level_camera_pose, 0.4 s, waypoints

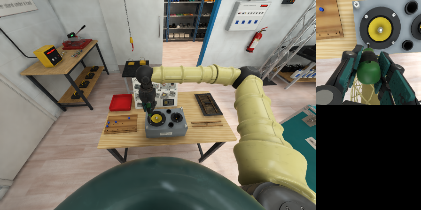R -54 497 423, 1 100 0, 95 -1 -30, 30. Base. Head -5 48. Camera 809, 0 74 67, 100 0 0
R486624356501600500595499470030 B500500500 E500500

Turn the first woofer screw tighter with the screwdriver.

R486624356501600500597499474000
